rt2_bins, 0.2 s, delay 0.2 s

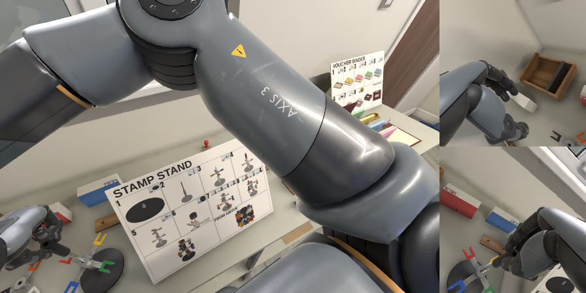R 379 194 239, 3 -1 -100, 98 -17 3, 8, tips 17 33 123, 24 58 124, 6 58 124, -14 43 56. L 468 425 275, 0 -1 -100, -50 -86 0, 47, tips 17 -15 123, 26 -78 125, 6 -79 125, -13 -40 67. Base. Camera 120 -40 621, 61 -35 -72, -49 -87 0

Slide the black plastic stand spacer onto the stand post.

0 128 128 124 128 128 128 255 128 128 128 128 128 128 128 128 128 128 128 128 128 128 128 128 128 128 129 128 128 128 128 128 128 128 128 128 128 128 128 128 128 128
